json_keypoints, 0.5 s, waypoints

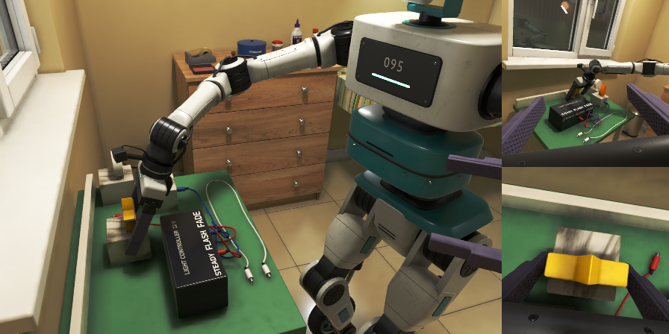R 669 -208 790, 41 -8 -91, -20 -98 0, 114. L 335 292 1081, 53 -85 -7, -79 -52 34, 128. Base. Camera 769 523 1366, -43 -75 -50, -87 49 2
{"right": {"points": [620.5, -198.3, 898.9, 682.6, -142.8, 789.7, 656.4, -273.8, 790.0]}, "left": {"points": [272.0, 393.6, 1089.1, 276.9, 253.7, 1106.0, 393.2, 329.9, 1055.4]}, "base": [0.0, 0.0, 0.000]}

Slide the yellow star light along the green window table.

{"right": {"points": [621.0, -197.1, 898.8, 679.5, -160.6, 790.0, 661.4, -252.4, 789.7]}, "left": {"points": [271.9, 393.5, 1089.2, 276.7, 253.6, 1106.1, 393.1, 329.8, 1055.5]}, "base": [-0.5, 0.1, 0.000]}
